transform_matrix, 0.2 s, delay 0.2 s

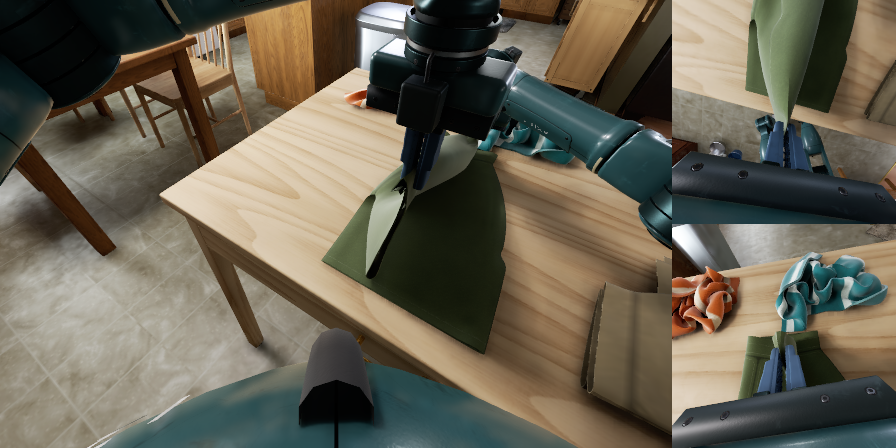R 715 -291 894, 59 -31 -75, -47 -89 0, 7. L 383 -86 1037, 0 0 -100, -53 -85 0, 4. Base. Head 0 48. Camera 108 0 1261, 67 0 -74, 0 -100 0
right matrix: 0.661 -0.465 0.589 0.715 -0.344 -0.885 -0.313 -0.291 0.667 0.005 -0.745 0.894; gripper: 0.007
left matrix: 0.848 -0.530 -0.003 0.383 -0.530 -0.848 0.005 -0.086 -0.005 -0.002 -1.000 1.037; gripper: 0.004
base: 0.000 0.000 0.000
head: 0.001 0.837

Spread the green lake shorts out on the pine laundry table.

right matrix: 0.623 -0.488 0.612 0.731 -0.408 -0.870 -0.277 -0.279 0.667 -0.077 -0.741 0.913
left matrix: 0.849 -0.528 -0.003 0.398 -0.528 -0.849 0.004 -0.074 -0.005 -0.002 -1.000 1.040; gripper: 0.001
head: 0.002 0.837
